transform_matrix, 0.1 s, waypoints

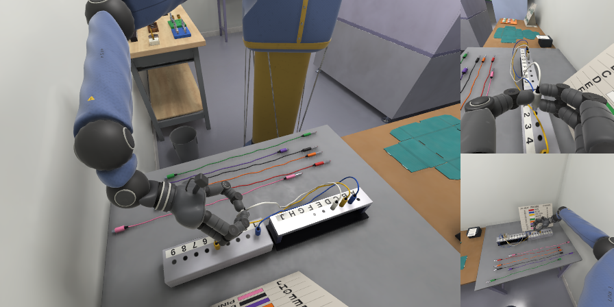R 923 -76 183, -19 83 -52, 96 26 6, 7, tips 0 -16 158, 15 13 159, -15 13 160. Base. Camera 1154 -40 652, -66 -17 -73, -19 98 -5
matrix: -0.183 0.964 -0.191 0.923 0.489 0.258 0.833 -0.076 0.853 0.059 -0.519 0.183; gripper: 0.007; thumb: 0.000 -0.016 0.158; index: 0.015 0.013 0.159; middle: -0.015 0.013 0.160
base: 0.000 0.000 0.000

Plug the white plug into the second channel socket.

matrix: -0.148 0.973 -0.179 0.939 0.281 0.215 0.935 -0.052 0.948 0.088 -0.305 0.163; gripper: 0.000; thumb: 0.000 -0.011 0.155; index: 0.015 0.010 0.158; middle: -0.015 0.009 0.158
base: 0.000 0.000 -0.001
